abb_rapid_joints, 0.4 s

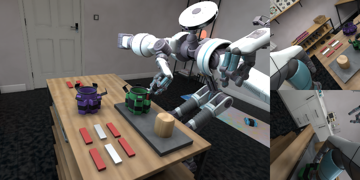R joints 127 10 -85 117 57 -59 2, 571 304 115, 56 11 -82, -20 98 0, 11, tips 22 36 153, 23 79 155, 9 55 79. L joints 27 76 59 105 84 -105 4, 498 671 304, 0 0 -100, -100 0 0, 19, tips 22 -31 153, 22 -86 155, 8 -54 93. Torso joints 280. Camera 980 1054 463, -34 -86 -39, -94 33 10
T_ROB_R: MoveAbsJ [127.1,10.5,-85.3,116.6,56.9,-59.2,2.0], vmax, fine, tool0;
T_ROB_R: g_MoveTo 11.2;
T_ROB_R: Set_thumb [21.8,35.6,152.8];
T_ROB_R: Set_index [23.2,79.0,154.7];
T_ROB_R: Set_middle [9.0,55.4,79.0];
T_ROB_L: MoveAbsJ [27.4,76.3,59.2,105.4,83.9,-104.6,3.8], vmax, fine, tool0;
T_ROB_L: g_MoveTo 18.8;
T_ROB_L: Set_thumb [21.6,-30.6,153.5];
T_ROB_L: Set_index [22.4,-85.7,155.0];
T_ROB_L: Set_middle [8.2,-54.0,92.9];
Set_torso [280.0];

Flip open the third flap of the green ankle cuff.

T_ROB_R: MoveAbsJ [127.1,10.4,-85.4,116.5,56.9,-59.1,1.8], vmax, fine, tool0;
T_ROB_R: g_MoveTo 12.5;
T_ROB_R: Set_thumb [21.8,34.6,152.8];
T_ROB_R: Set_index [23.3,80.0,154.7];
T_ROB_R: Set_middle [9.0,55.4,78.9];
T_ROB_L: g_MoveTo 19.0;
T_ROB_L: Set_thumb [21.7,-30.3,153.6];
T_ROB_L: Set_index [22.2,-85.5,155.0];
T_ROB_L: Set_middle [8.1,-54.1,93.3];
